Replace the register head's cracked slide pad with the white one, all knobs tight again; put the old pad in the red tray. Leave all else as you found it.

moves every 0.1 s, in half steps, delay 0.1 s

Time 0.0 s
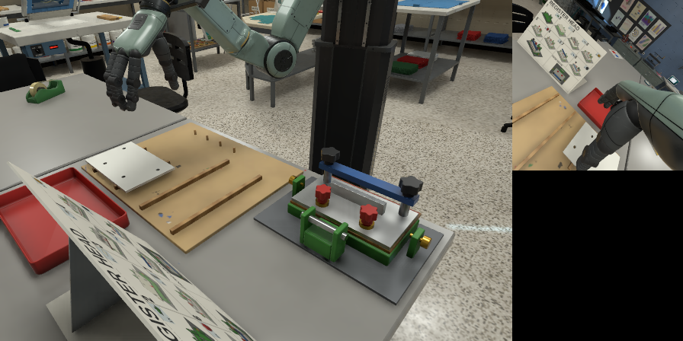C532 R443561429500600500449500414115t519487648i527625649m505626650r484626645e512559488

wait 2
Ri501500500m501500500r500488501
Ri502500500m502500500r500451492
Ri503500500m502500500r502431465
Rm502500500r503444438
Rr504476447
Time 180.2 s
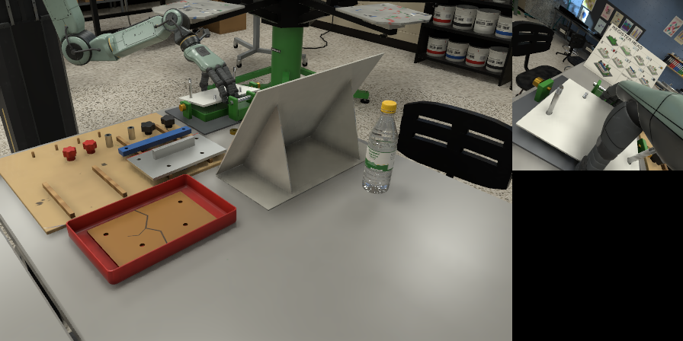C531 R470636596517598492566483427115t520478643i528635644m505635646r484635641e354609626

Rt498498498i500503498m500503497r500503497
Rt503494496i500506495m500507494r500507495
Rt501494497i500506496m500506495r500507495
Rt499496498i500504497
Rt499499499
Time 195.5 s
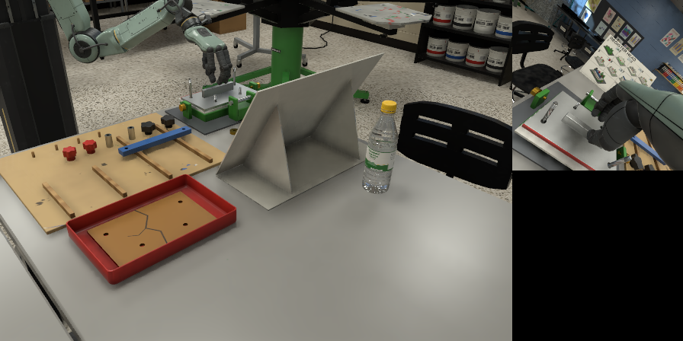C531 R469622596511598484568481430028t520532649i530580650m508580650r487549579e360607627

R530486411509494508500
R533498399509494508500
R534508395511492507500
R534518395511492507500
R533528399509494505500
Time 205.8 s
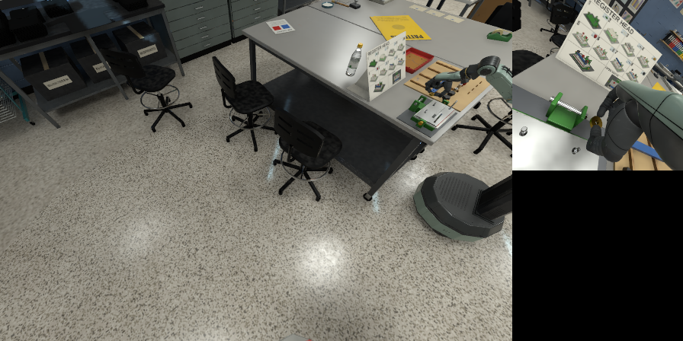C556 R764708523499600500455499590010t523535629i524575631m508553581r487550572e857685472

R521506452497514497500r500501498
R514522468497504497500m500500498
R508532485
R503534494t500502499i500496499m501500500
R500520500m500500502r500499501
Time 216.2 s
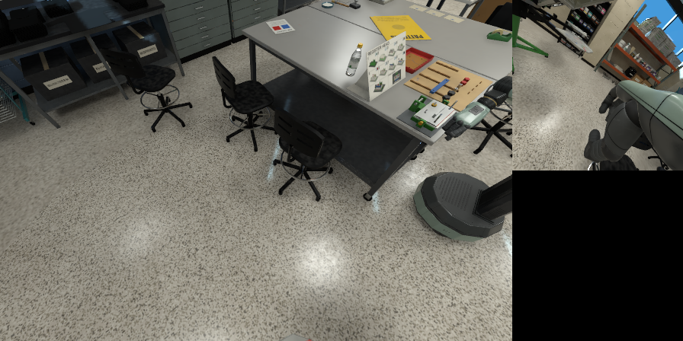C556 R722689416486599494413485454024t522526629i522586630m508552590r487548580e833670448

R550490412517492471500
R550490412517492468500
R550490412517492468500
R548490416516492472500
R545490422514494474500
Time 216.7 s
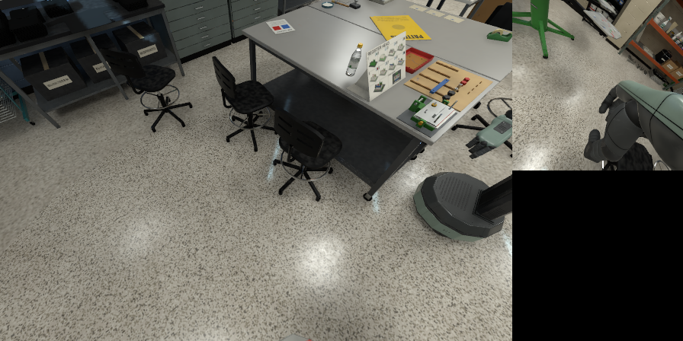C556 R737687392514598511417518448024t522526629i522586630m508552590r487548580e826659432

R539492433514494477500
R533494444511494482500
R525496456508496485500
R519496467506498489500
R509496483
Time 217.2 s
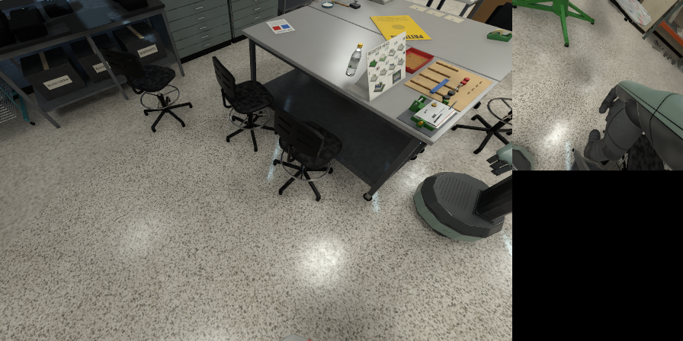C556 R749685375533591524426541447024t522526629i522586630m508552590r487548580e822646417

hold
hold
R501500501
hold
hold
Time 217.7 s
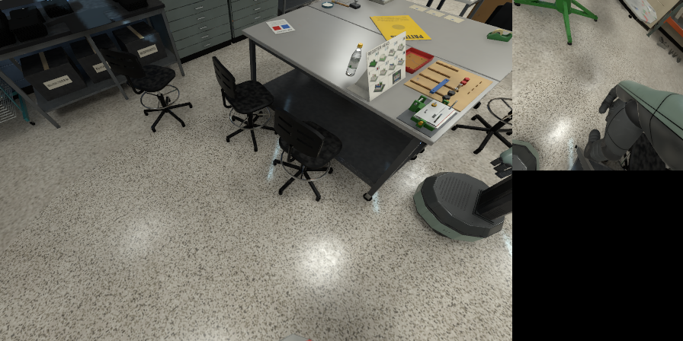C556 R750685374534591525426542447024t522526629i522586630m508552590r487548580e822646417

hold
B497500500
B489500500
B478500500
B468500500
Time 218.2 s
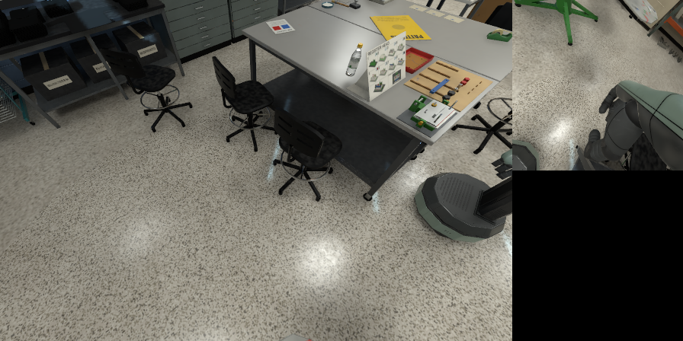C556 R753685371535591524426542447024t522526629i522586630m508552590r487548580e826646413

B458500500
R504498496 B451500500
B447500500
B445500500
B445500500
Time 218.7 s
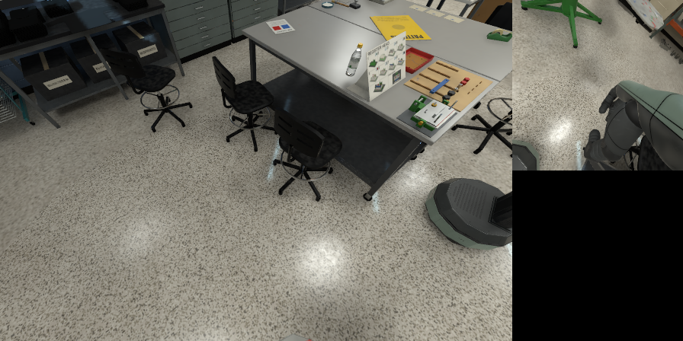C556 R772685355534591525426542447024t522526629i522586630m508552590r487548580e842646400

B448500500
B454500500
B462500500
B472500500
R496502504499500499500 B482500500
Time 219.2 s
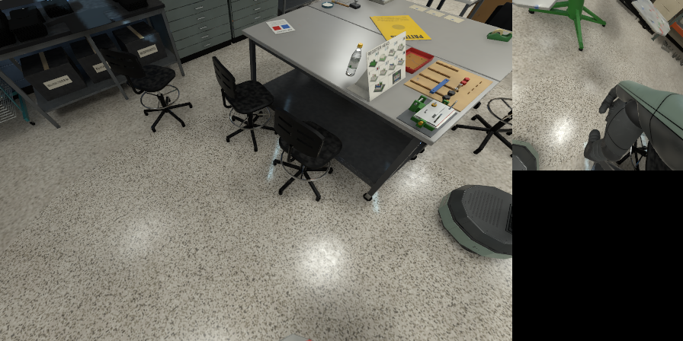C556 R793684338534591525426542447024t522526629i522586630m508552590r487548580e865646381

hold
hold
R497502506 B500500500
R501506516501504504500
R507510526504510510500
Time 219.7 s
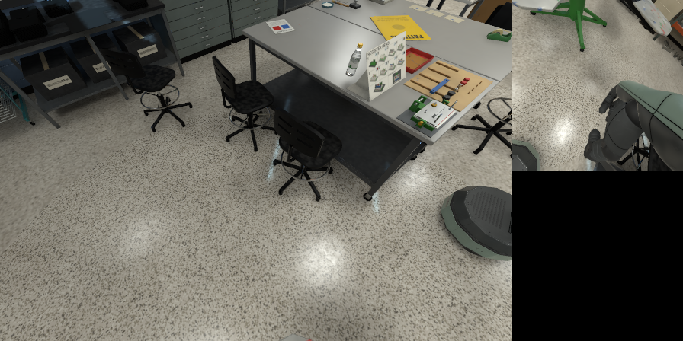C556 R793685338534591524426542448024t522526629i522586630m508552590r487548580e867646380

R510520544505518517500
R510526561506522522500
R510532571509526525500
R509532573509526525500
R510532571509526525500
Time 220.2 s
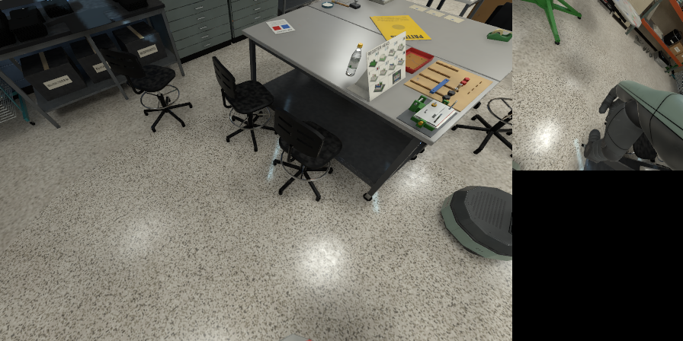C556 R795692353521595524410528466024t522526629i522586630m508552590r487548580e877663387

R512532570510528526500
R513534572510528526500
R510532571510526526500
R510532571510526523500
R510534571510526523500
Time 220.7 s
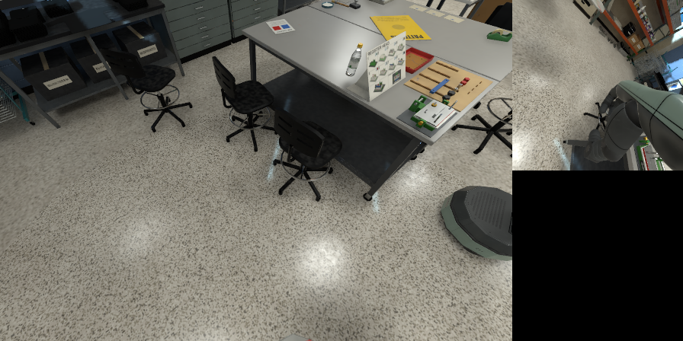C556 R798701374502596528400504494024t522526629i522586630m508552590r487548580e896681398

R509534570510526526500
R511534569510526526500
R511534569510526526500
R509534570510528526500
R509534570508528527500
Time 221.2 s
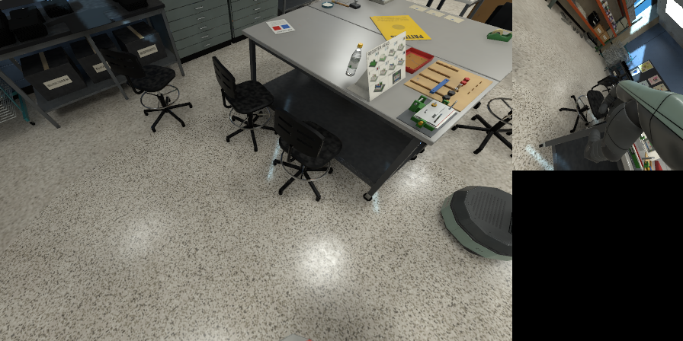C556 R800710392489593536403482517024t522526629i522586630m508552590r487548580e909688404

R509534570508526527500
R509534570510526526500
R511536569510526526500
R509536567510526526500
R508536568509526525500
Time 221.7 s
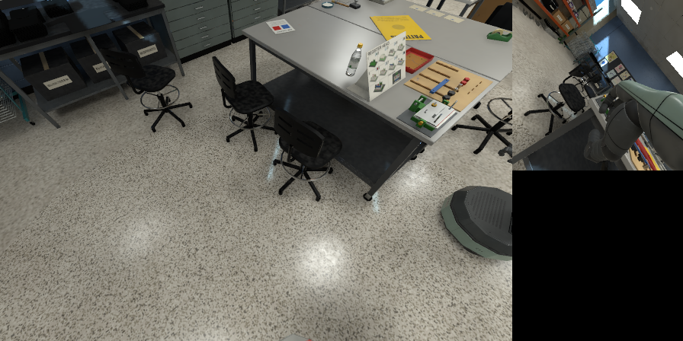C556 R802720414476584548420455539024t522526629i522586630m508552590r487548580e921693411

R508534568509528525500
R509534570508528527500
R508534568508526527500
R508534568509526525500
R508534568509526525500
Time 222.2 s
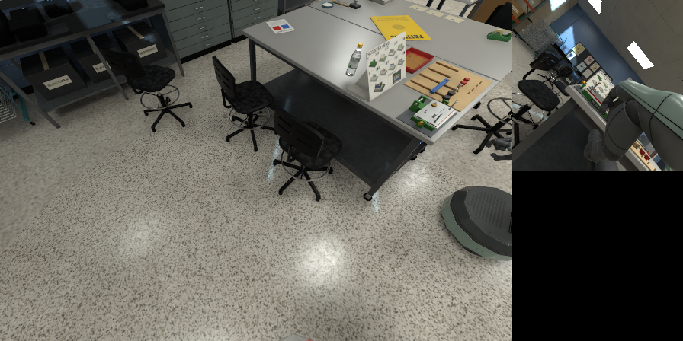C556 R803729434470574561446434553024t522526629i522586630m508552590r487548580e921693413

R508534566509528525500
R507532561507526523500
R504528555506522522500
R505522544505518517500
R504514531505512512500
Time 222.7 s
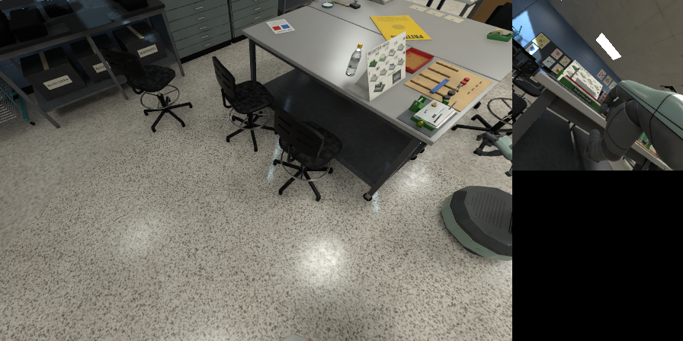C556 R805736449470564571472423557024t522526629i522586630m508552590r487548580e913691412

R502506517503506506500
hold
R500500500
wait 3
R500502500
R500506500e499506499
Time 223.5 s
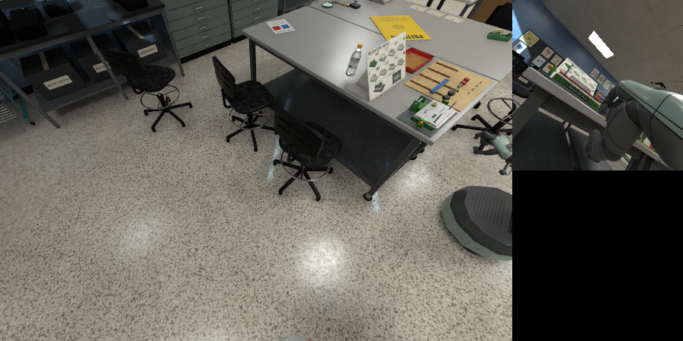C556 R805737453470561573477421557024t522526629i522586630m508552590r487548580e909689412

R500512500e500514500
R500518500e500520500
R500524500e500526500
R500532500e500532500
R500538500e500538500
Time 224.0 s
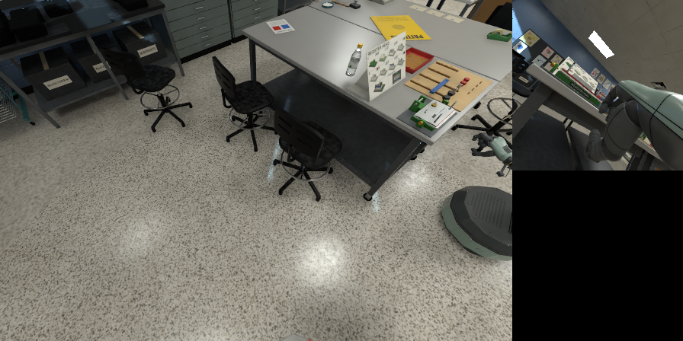C556 R805741453470561573477421557024t522526629i522586630m508552590r487548580e909693412

R500542500e499540499
R500546500e496538498
R500546500e496538498
R500544500e497538500
R500540500e500540500
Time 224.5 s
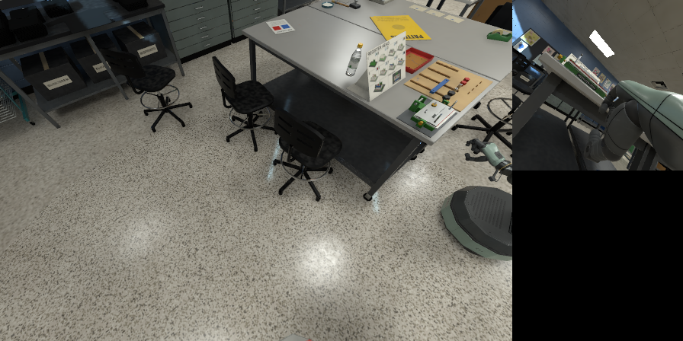C556 R805754453470561573477421557024t522526629i522586630m508552590r487548580e908704412

R500540500e500540500
R500540500e500540500
R500538500e500540500
R500538500e500540500
R500538500e501540501
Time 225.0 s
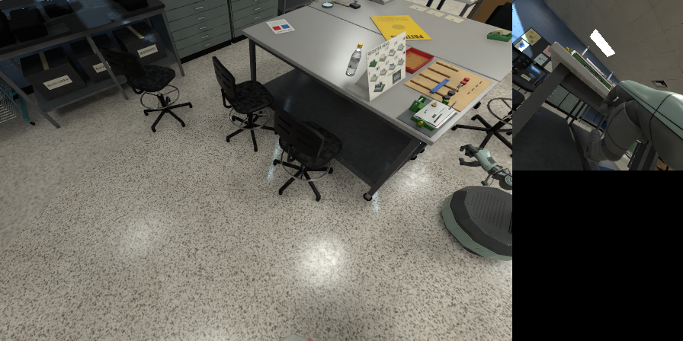C556 R805765453470561573477421557024t522526629i522586630m508552590r487548580e908715412

R500538500e500540500
R500538500e500540500
R500538500e500540500
R500540500e500540500
R503542500e500540500
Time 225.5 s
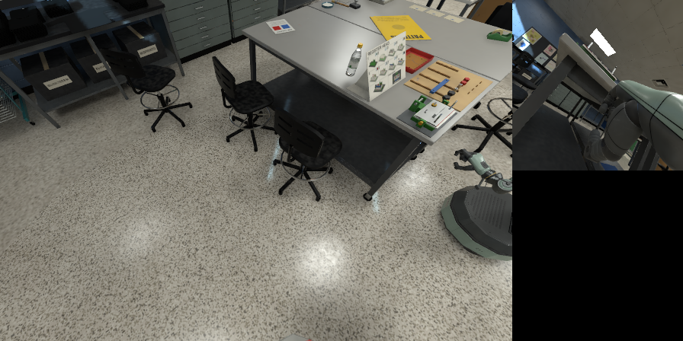C556 R805776453470561573477421557024t522526629i522586630m508552590r487548580e908726412

R500540500e500538500
R500538500e500538500
R500536500e500538500
R500534500e501540501
R500538500e500540500
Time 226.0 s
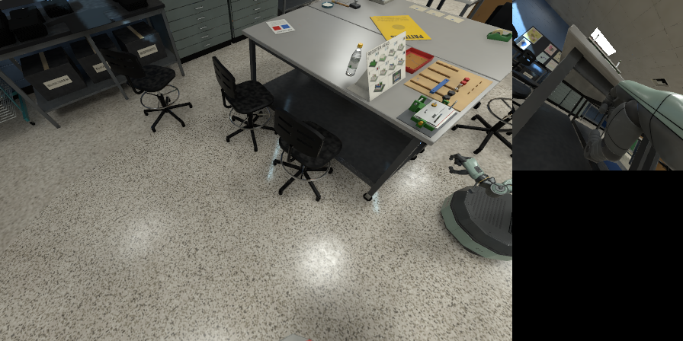C556 R805787453470561573477421557024t522526629i522586630m508552590r487548580e908737412

R500542500e499540499
R500540500e500540500
R500538500e500540500
R500536500e500540500
R500540500e500540500
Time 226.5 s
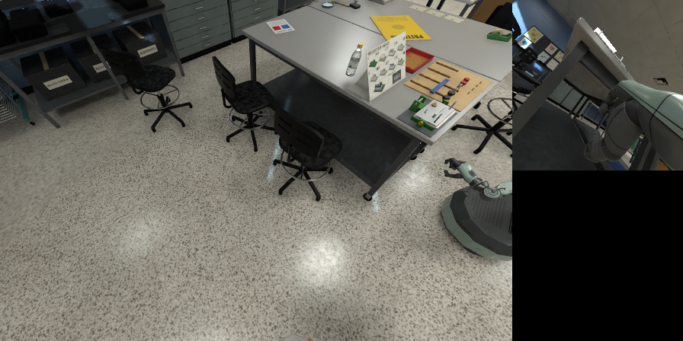C556 R805798453470561573477421557024t522526629i522586630m508552590r487548580e908748412

R501540501e500540500
R500538500e500540500
R500538500e500540500
R500540500e499540499
R500540500e499540499
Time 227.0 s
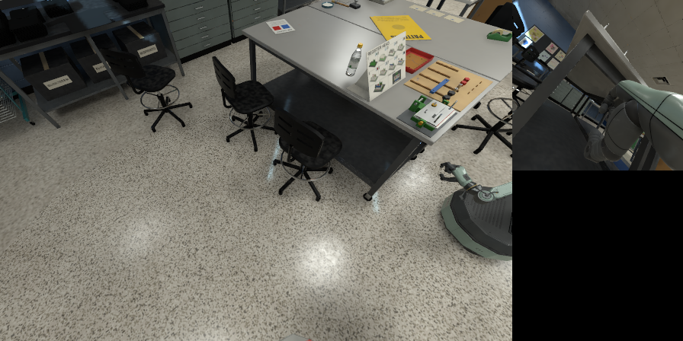C556 R805810453470561573477421557024t522526629i522586630m508552590r487548580e908761412

R500540500e500540500
R500538500e500540500
R500538500e500540500
R500540500e500540500
R500540500e500540500
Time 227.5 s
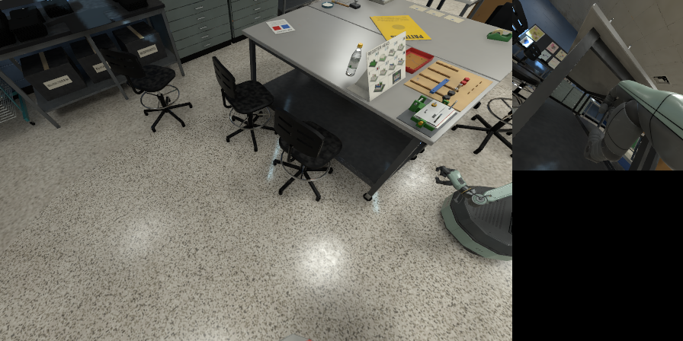C556 R805821453470561573477421557024t522526629i522586630m508552590r487548580e908772412

R500538500e500540500
R500538500e500540500
R500540500e500540500
R500538500e503542500
R500532500e506544500
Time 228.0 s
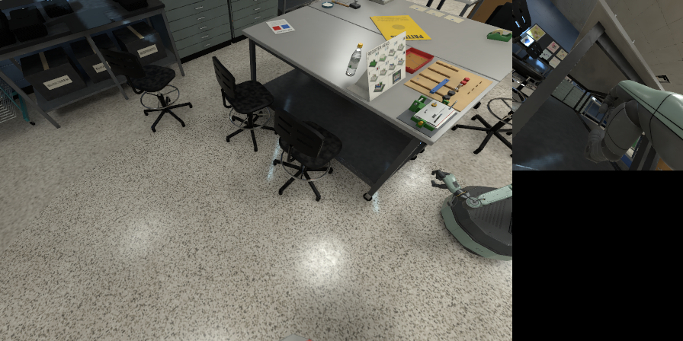C556 R805832453470561573477421557024t522526629i522586630m508552590r487548580e908783412

R503524500e507538502
R503518500e503526500
R500512500e499514499
Re497506500
R500502500
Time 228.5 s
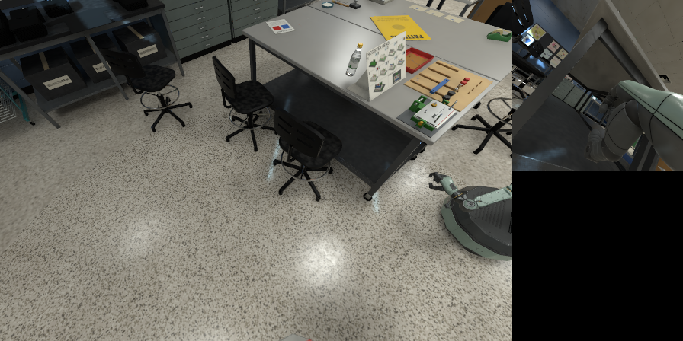C556 R805837453470561573477421557024t522526629i522586630m508552590r487548580e909789412

hold
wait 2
R500504500
R500512500e497510500
R500520500e499522499
R500528500e500532500
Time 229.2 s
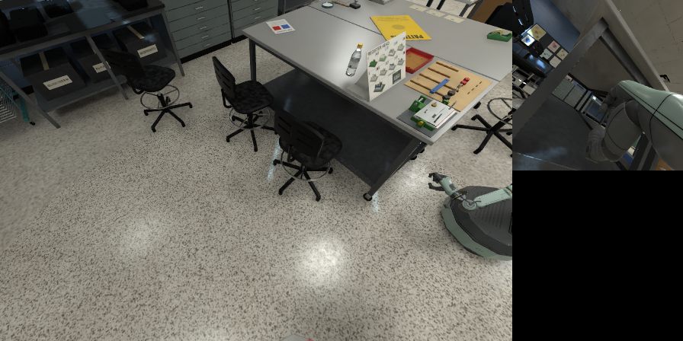C556 R805838453470561573477421557024t522526629i522586630m508552590r487548580e909790412

R500534500e500536500
R500542500e497538500
R500550500e493536498
R500548500e493536498
R500540500e497538500
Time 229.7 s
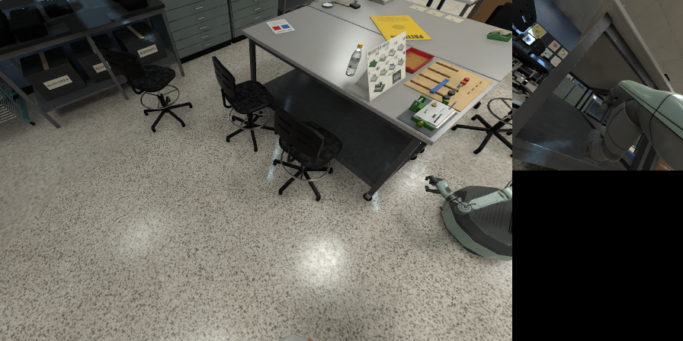C556 R805849453470561573477421557024t522526629i522586630m508552590r487548580e908799412

R500536500e500538500
R500536500e500538500
R500538500e500538500
R500538500e500540500
R500540500e500540500
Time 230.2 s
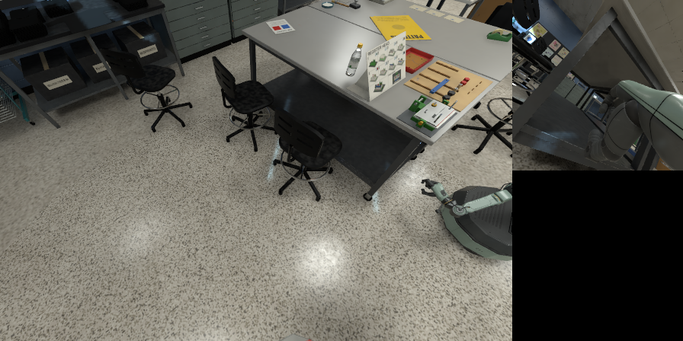C556 R805861453470561573477421557024t522526629i522586630m508552590r487548580e908812412

R500538500e500540500
R500536500e500540500
R500536500e500540500
R500542500e497538500
R500540500e497538500
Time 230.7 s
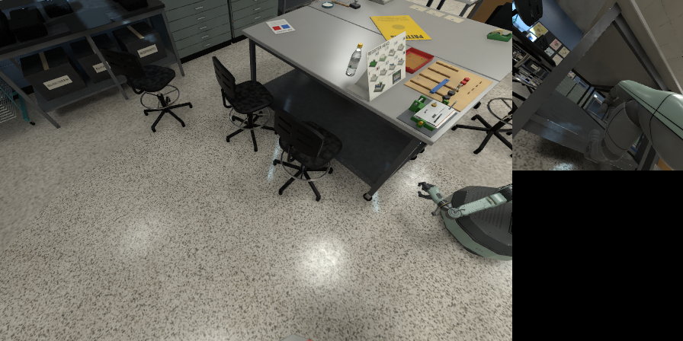C556 R805871453470561573477421557024t522526629i522586630m508552590r487548580e908821412

R500536500e500538500
R500536500e500538500
R500536500e500538500
R500536500e500538500
R500538500e500538500
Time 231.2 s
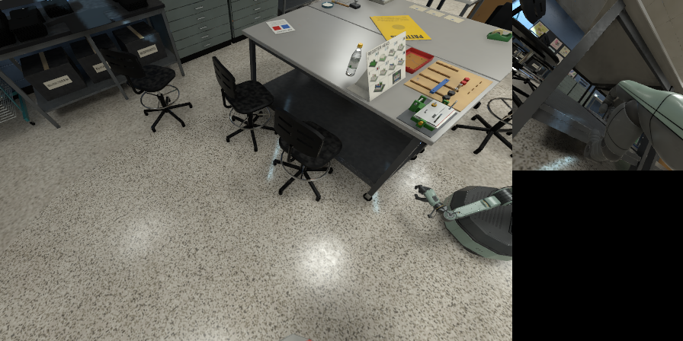C556 R805881453470561573477421557024t522526629i522586630m508552590r487548580e908831412

R500538500e500540500
R500540500e500540500
R501538501e500540500
R500536500e500538500
R500536500e500538500
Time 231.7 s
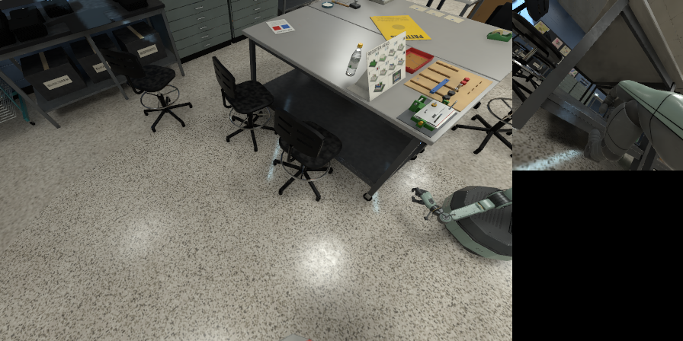C556 R805892453470561573477421557024t522526629i522586630m508552590r487548580e908842412

R500538500e500538500
R500538500e500540500
R500536500e500540500
R500532500e503540500
R500526500e507540502
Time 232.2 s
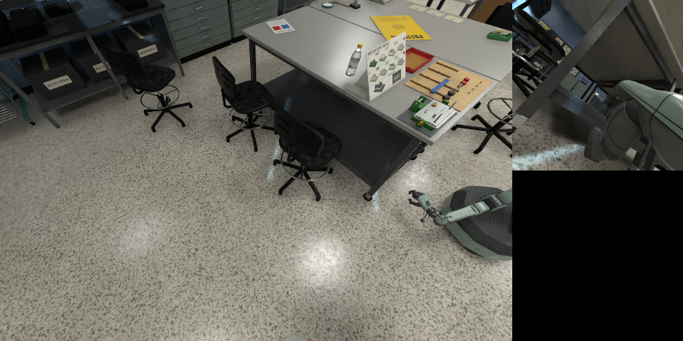C556 R805903453470561573477421557024t522526629i522586630m508552590r487548580e908855412

R500518500e504528502
Re500512500
hold
hold
hold
hold
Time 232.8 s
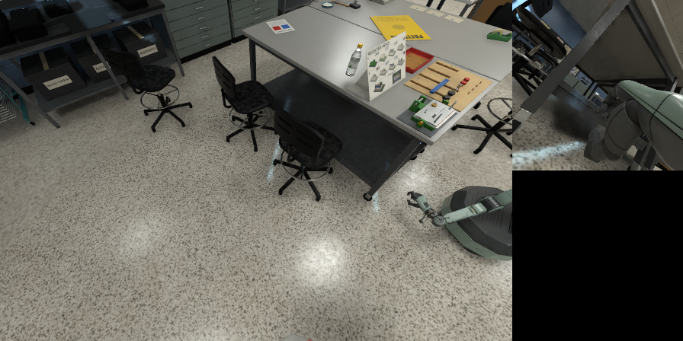C556 R805906453470561573477421557024t522526629i522586630m508552590r487548580e909859412

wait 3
R492498485499498499500
R480494469499494499500
R467488452499492499500
R457484437496490498500
R449480425496486498500
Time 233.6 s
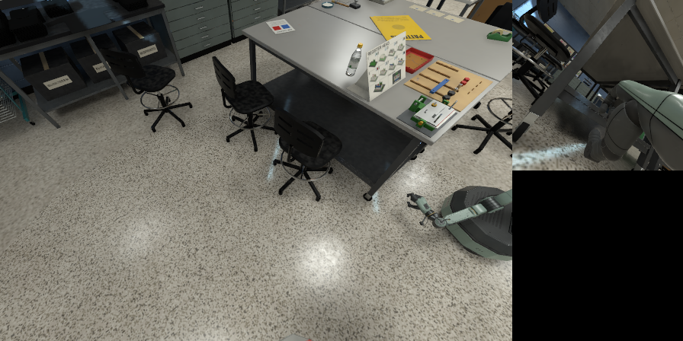C556 R801905446468562572474422557024t522526629i522586630m508552590r487548580e906857410

R449482422496484498500
R447482424496486498500
R449482428496486498500
R455484435496488498500
R465486446497490497500
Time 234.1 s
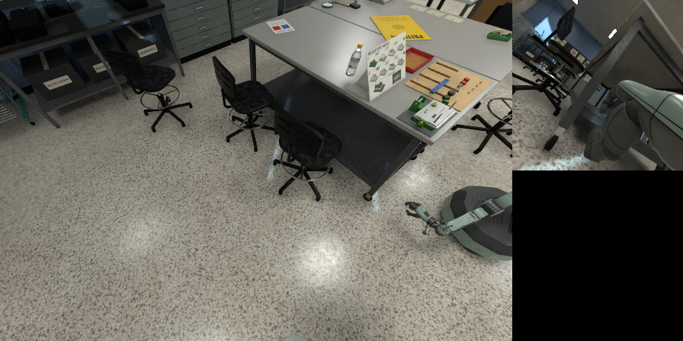C556 R786900425460565565466424555024t522526629i522586630m508552590r487548580e897851402

R471488456497492497500
R478492469496494498500
R488496484497496500500
hold
R500500500500498500500
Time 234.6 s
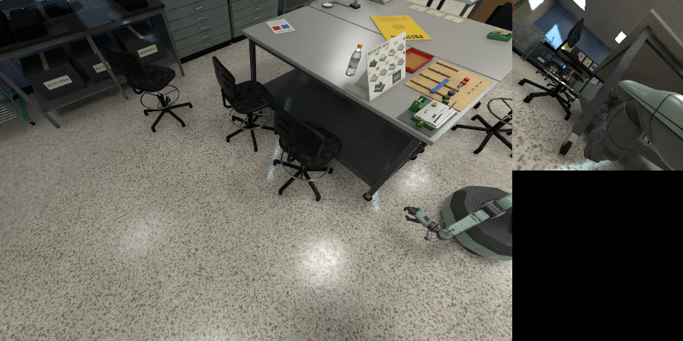C556 R779897414457567561461426555024t522526629i522586630m508552590r487548580e891847397

hold
hold
hold
hold
R502498482497490497500
R505494463497480494500
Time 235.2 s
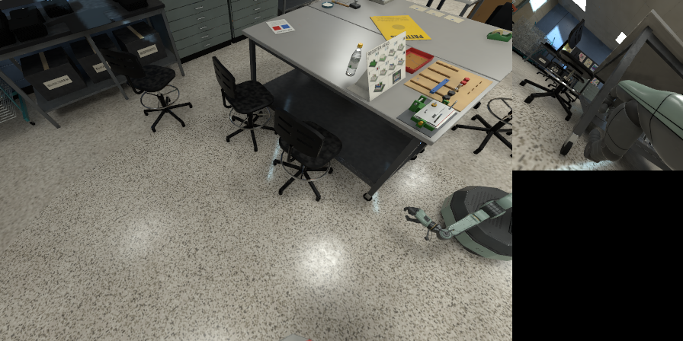C556 R779897414457567560460426554024t522526629i522586630m508552590r487548580e892847397

R508492452498472491500
R507490445496466490500
R506490441496464490500
R506488441496466490500
R506488441496466490500
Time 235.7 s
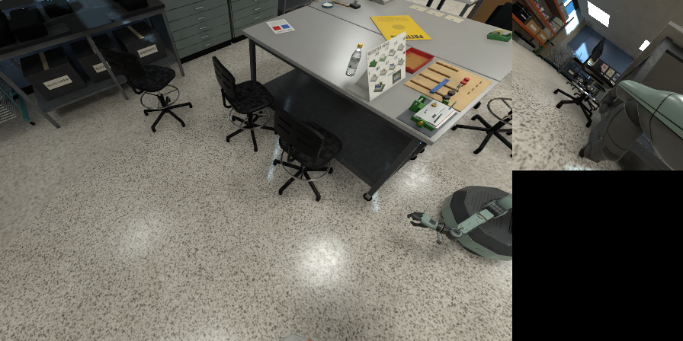C556 R781895397448574542437433540024t522526629i522586630m508552590r487548580e908857402

R506488441496464490500
R506490441495464488500
R506490441495464488500
R505490439496464490500
R505490439496464490500
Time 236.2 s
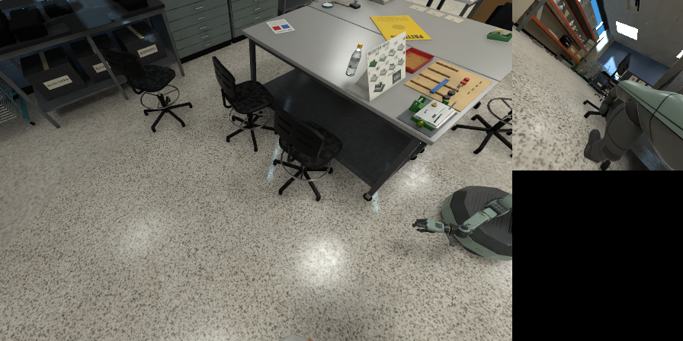C556 R783892379446581522420442517024t522526629i522586630m508552590r487548580e915860405

R503490441493464490500
R503490441493464490500
R504490442495466488500
R503488441495466488500
R502490439494464487500
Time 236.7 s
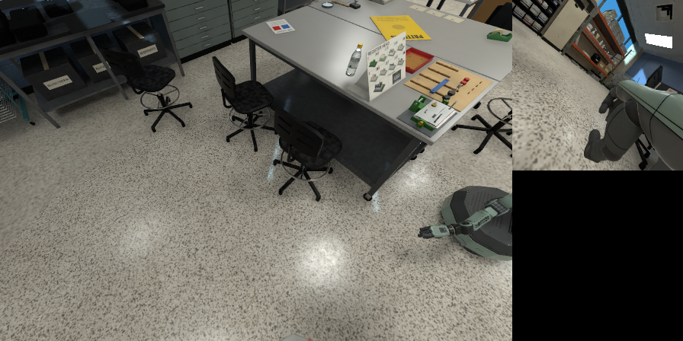C556 R784890363450586503414450494024t522526629i522586630m508552590r487548580e916860406

R502490442494464487500
R501490450495470488500
R501494459496476493500
R500496476496484496500
hold
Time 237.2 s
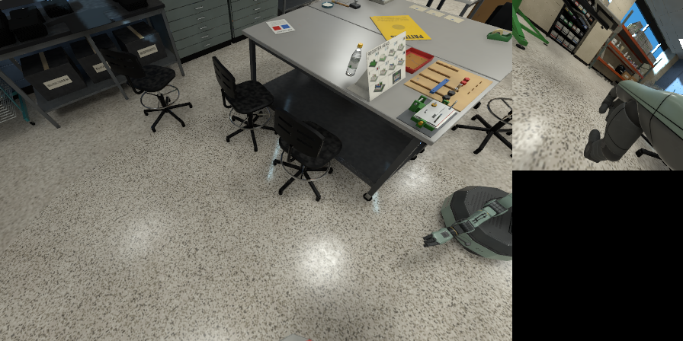C556 R785887349459590487414457471024t522526629i522586630m508552590r487548580e910858405

hold
R500502500
R500502500
R500500503
B500500501
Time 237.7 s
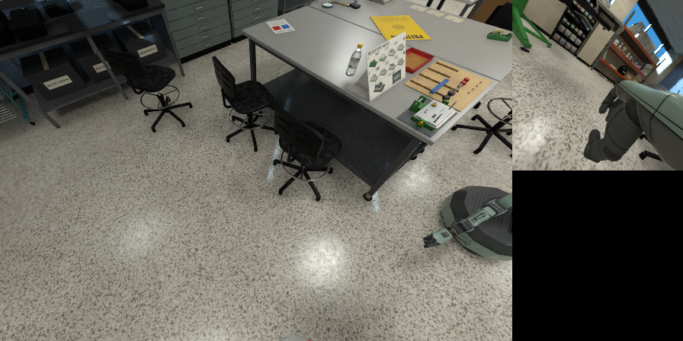C556 R785887349460590486414457471024t522526629i522586630m508552590r487548580e910858405

R500500503 B500500503
R497500503500502500500 B500500504
R498500504 B500500504
R498500507 B500500505
R497500511 B500500506
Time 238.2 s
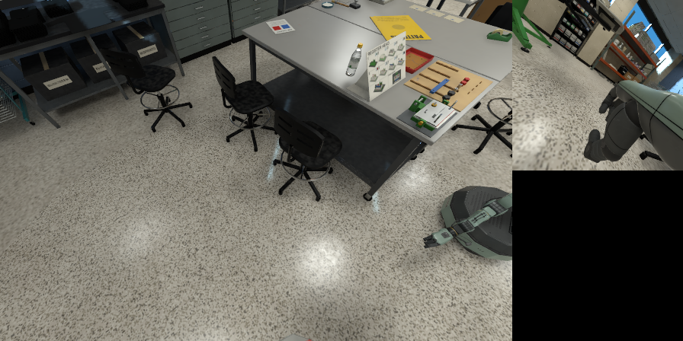C556 R785887348460591486414457471024t522526629i522586630m508552590r487548580e910858405

R497500511500502500500 B500500507
R495500512500504500500 B500500508
R495500515 B500500509
R495500518501502499500 B500500510
R495500521500504500500 B500500511
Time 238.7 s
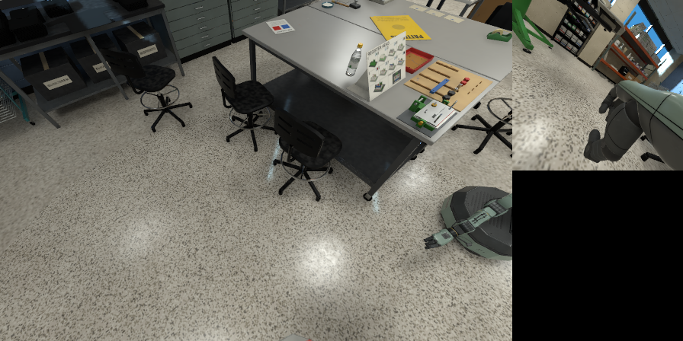C556 R786887346460591486415458470024t522526629i522586630m508552590r487548580e910858404

R492498524500504500500 B500500511
R490500525500504500500 B500500512
R490500525500504500500 B500500513
R491502529500506500500 B500500513
R490500531501506501500 B500500514
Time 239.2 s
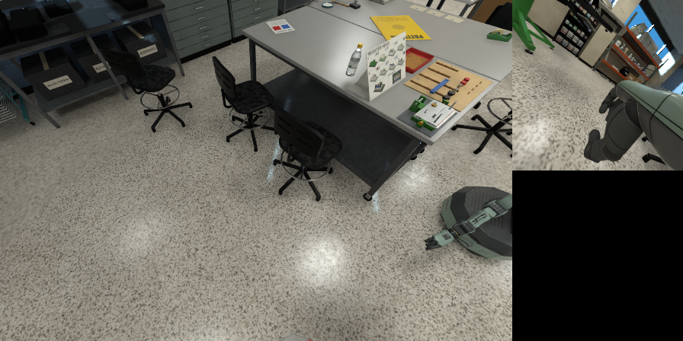C556 R786887345460591485415458470024t522526629i522586630m508552590r487548580e910859403

R488500532500506500500 B500500515
R488498532500506500500 B500500516
R488498535500506500500 B500500517
R488500538500506500500 B500500517
R487500539500506500500 B500500518
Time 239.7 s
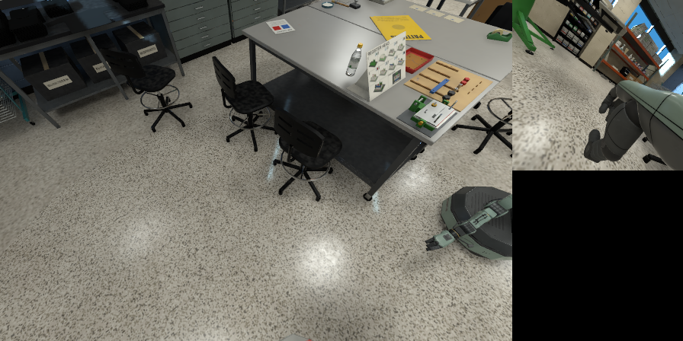C556 R787887344460591485415458469024t522526629i522586630m508552590r487548580e911859403

R485500540501506501500 B500500519
R485498543501508501500 B500500519
R485500546500508500500 B500500519
R485500546501508499500 B500500520
R483500544501508499500 B500500521
